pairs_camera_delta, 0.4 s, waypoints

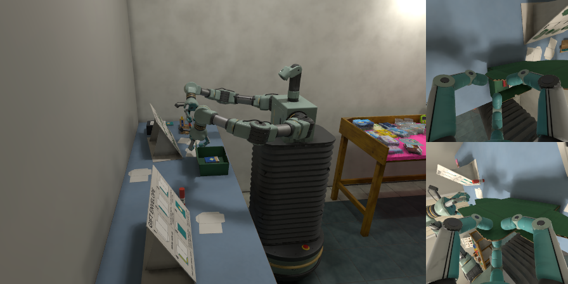R -127 -127 1882, 6 89 -45, 52 35 78, 17, tips 0 -17 133, 14 8 133, -14 8 133. L -95 19 1666, -20 63 75, -51 -72 47, 36, tips 0 26 133, 22 -13 133, -22 -13 133. Base. Camera 896, 0 -92 -40

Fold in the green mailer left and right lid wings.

R: position x=+2 y=+1 z=+0 rotation rx=-0.1 ry=+0.0 rz=+0.1 grip=-17 thumb thumb_x=+0 thumb_y=+14 thumb_z=-9 index index_x=-19 index_y=-11 index_z=-14 middle middle_x=+19 middle_y=-11 middle_z=-14 | L: position x=+0 y=+0 z=+0 rotation rx=+0.0 ry=+0.0 rz=-0.1 grip=+1 thumb thumb_x=+0 thumb_y=+0 thumb_z=+0 index index_x=+0 index_y=+0 index_z=+0 middle middle_x=-1 middle_y=+0 middle_z=+0 | base forward=+0 left=+0 turn_left=+0.0
